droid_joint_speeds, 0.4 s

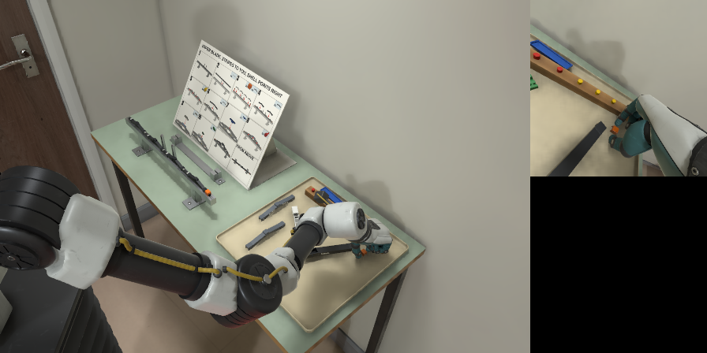R joints 5 47 56 23 -42 45, 362 -700 19, 0 0 -100, 58 -82 0, 9, tips 15 29 124, 16 64 126, 6 43 74, -10 40 66, -21 39 59. Torso joints 451. Base. Camera -334 -476 916, 73 2 -68, 3 -100 0

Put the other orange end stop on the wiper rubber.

[0.00, 0.00, 0.00, 0.00, 0.00, 0.00, 1.00, 0.000, 0.014, 0.000, 0.002, -0.018, 0.001, 0.000, 0.000, 0.000, 0.000, 0.000, 0.000, 0.000, 0.000, 0.000, 0.000, 0.000, 0.000, 0.000]
